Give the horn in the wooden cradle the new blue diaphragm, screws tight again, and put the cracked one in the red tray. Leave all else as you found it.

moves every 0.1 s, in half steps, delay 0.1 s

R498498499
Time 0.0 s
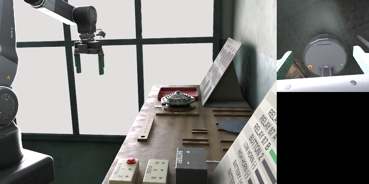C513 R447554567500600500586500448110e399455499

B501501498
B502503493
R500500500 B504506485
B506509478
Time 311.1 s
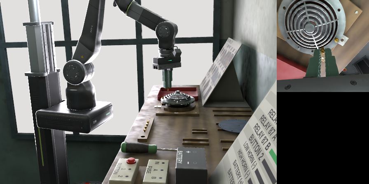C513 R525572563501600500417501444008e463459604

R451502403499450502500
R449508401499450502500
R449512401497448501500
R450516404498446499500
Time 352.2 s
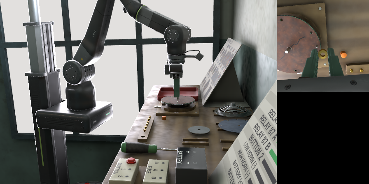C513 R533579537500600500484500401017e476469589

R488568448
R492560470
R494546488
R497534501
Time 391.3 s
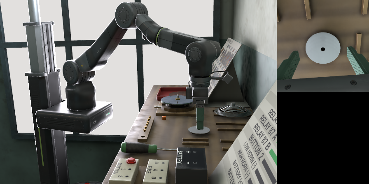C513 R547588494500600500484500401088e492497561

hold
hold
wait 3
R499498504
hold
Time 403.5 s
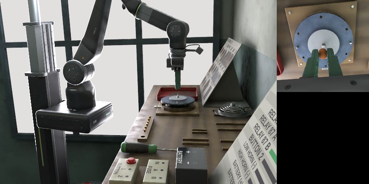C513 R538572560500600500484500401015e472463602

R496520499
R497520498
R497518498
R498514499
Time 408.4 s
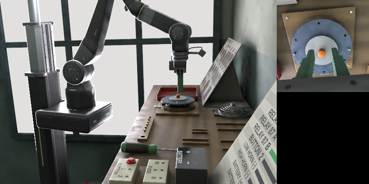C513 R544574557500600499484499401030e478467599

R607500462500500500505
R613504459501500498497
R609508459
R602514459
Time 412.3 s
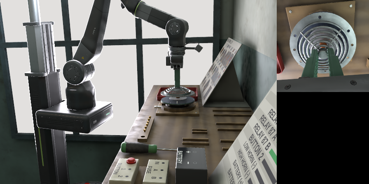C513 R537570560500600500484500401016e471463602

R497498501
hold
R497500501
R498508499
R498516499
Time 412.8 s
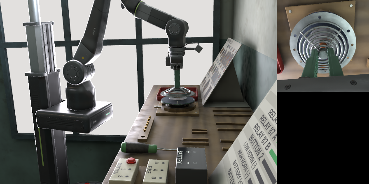C513 R537571560500600500484500401016e471463602

R497516501
R499512502
R499510502
R499510502
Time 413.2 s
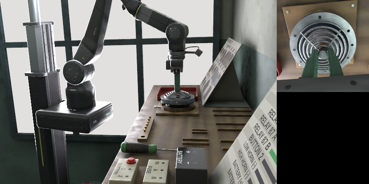C513 R537575560500600500484500401016e473464601

R499506502
hold
hold
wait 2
R497502501
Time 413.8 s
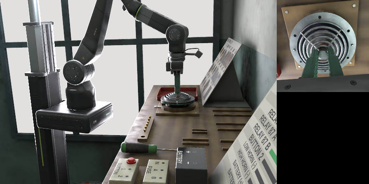C513 R537576560500600500484500401016e473464601

R497506501500500500515
R497504501500500500513
hold
hold
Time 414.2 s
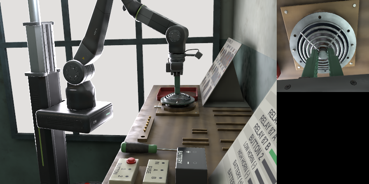C513 R537577560500600500484500401031e473464601

hold
hold
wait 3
R500484500
R496472495500500500489
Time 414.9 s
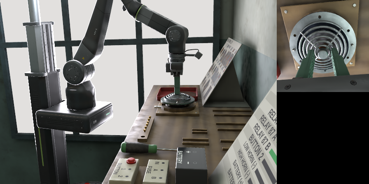C513 R537576560500600500484500401029e473464601

R468474466
R439484433
R422502416
R416520415
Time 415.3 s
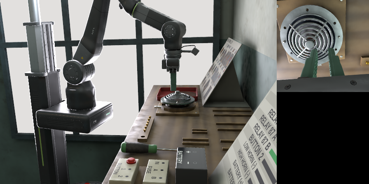C513 R528572550500600500484500401018e467462597

R416532417
R421540424
R434544437
R448542452
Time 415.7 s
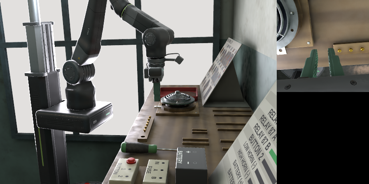C513 R511580532501600501484501401018e465464587

R470532477
R489518495
hold
R499500502
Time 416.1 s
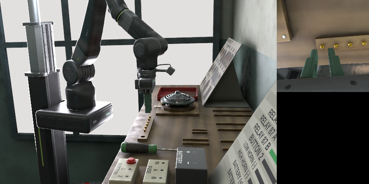C513 R506586527500600500484500401018e466466583

hold
hold
R501512503
R499522504
R499522502
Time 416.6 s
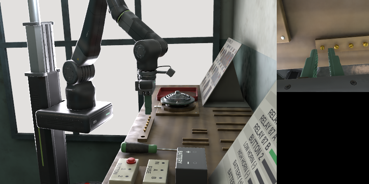C513 R506589527500600500484500401018e467467582

R499516502498500499481
R499508502
R499502502500500500500
hold
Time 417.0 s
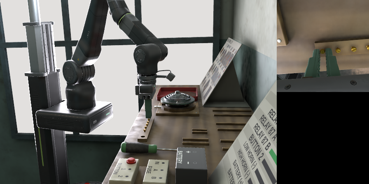C513 R506591527500600500484500401008e468467581

hold
hold
R499494502
R497490501
R499484502
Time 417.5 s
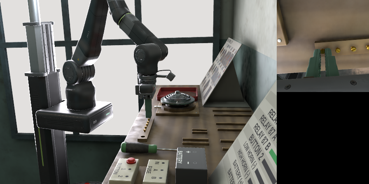C513 R506590527500600500484500401008e468467582

R499482502
hold
hold
hold
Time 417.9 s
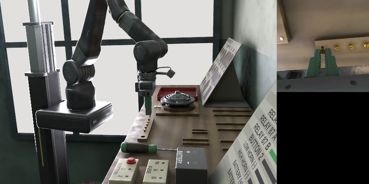C513 R506588527500600500484500401008e467466582

R499488502
R500476507
R512468532
R526462561
R533456582
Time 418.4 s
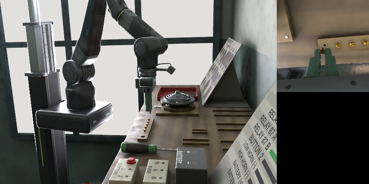C513 R508583531500600500484500401008e464463589

R539458591
R542466595
R543478593
R536492578
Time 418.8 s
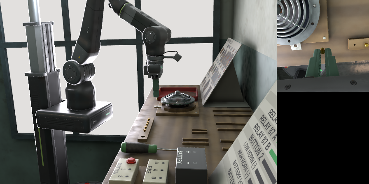C513 R517575551500600499484499401008e462459601

R527504560
R515512535
R504512512
R500506500
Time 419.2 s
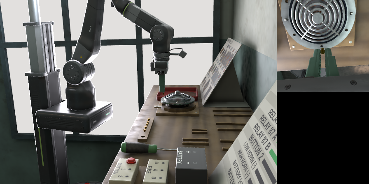C513 R522576562500600500484500401008e463459604

hold
hold
hold
R495504504
R491510503
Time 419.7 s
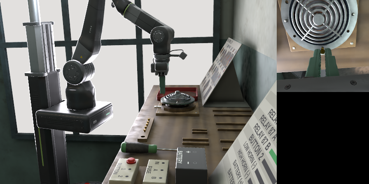C513 R522577562500600500484500401008e463459603

R491512503
R496510502
R499506502
R499504502
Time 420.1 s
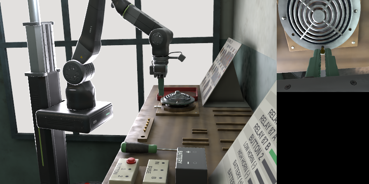C513 R521579562500600500484500401008e464460603

hold
R499502502
R499502502
R497502501
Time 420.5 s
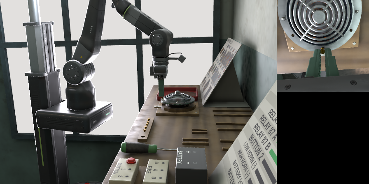C513 R521580562500600500484500401008e465460603

R497502501
R500502500
hold
hold
hold
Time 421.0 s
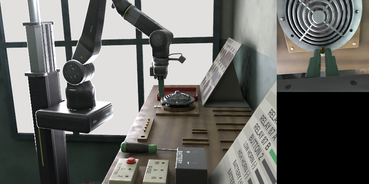C513 R521580562500600500484500401008e465460603

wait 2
R497494501
R497486501
R500480500
R503478499
R502486501
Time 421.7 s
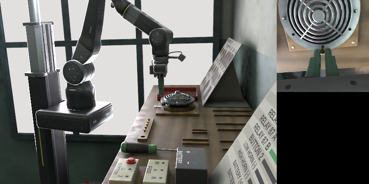C513 R521577562500600500484500401008e463459604

hold
hold
hold
R497506501
R496514499
